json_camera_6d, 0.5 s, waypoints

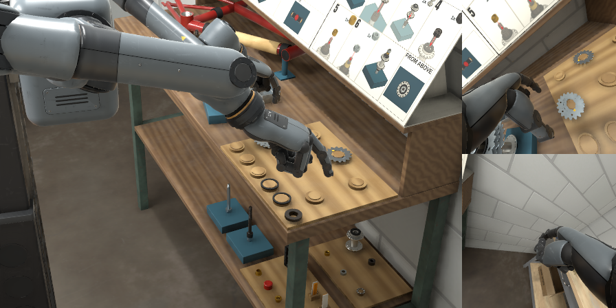R 96 36 1260, 9 83 55, 99 -1 -15, 0, tips 35 77 95, 30 110 121, 6 40 65, -13 38 60. L 68 -136 1970, -1 84 55, -87 26 -42, 54, tips 16 2 123, 28 -93 125, 6 -44 75, -13 -40 67. Base. Camera 1094, 0 -83 -56
{"right": {"position": [0.096, 0.036, 1.260], "rotation": [0.120, -0.555, 0.823, 0.989, -0.006, -0.148], "gripper": 0.000, "thumb": [0.035, 0.077, 0.095], "index": [0.030, 0.110, 0.121], "middle": [0.006, 0.040, 0.065], "ring": [-0.013, 0.038, 0.060]}, "left": {"position": [0.068, -0.136, 1.970], "rotation": [0.492, 0.482, -0.725, -0.871, 0.259, -0.418], "gripper": 0.054, "thumb": [0.016, 0.002, 0.123], "index": [0.028, -0.093, 0.125], "middle": [0.006, -0.044, 0.075], "ring": [-0.013, -0.040, 0.067]}, "base": [0.000, 0.000, 0.000]}

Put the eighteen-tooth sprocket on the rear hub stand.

{"right": {"position": [0.096, 0.035, 1.260], "rotation": [0.120, -0.555, 0.823, 0.989, -0.006, -0.148], "gripper": 0.000, "thumb": [0.035, 0.077, 0.094], "index": [0.029, 0.110, 0.120], "middle": [0.006, 0.040, 0.065], "ring": [-0.013, 0.038, 0.060]}, "left": {"position": [0.092, -0.062, 1.974], "rotation": [0.761, 0.366, -0.536, -0.649, 0.414, -0.639], "gripper": 0.058, "thumb": [0.017, 0.004, 0.123], "index": [0.027, -0.097, 0.125], "middle": [0.006, -0.044, 0.074], "ring": [-0.013, -0.041, 0.067]}, "base": [0.000, 0.000, 0.000]}
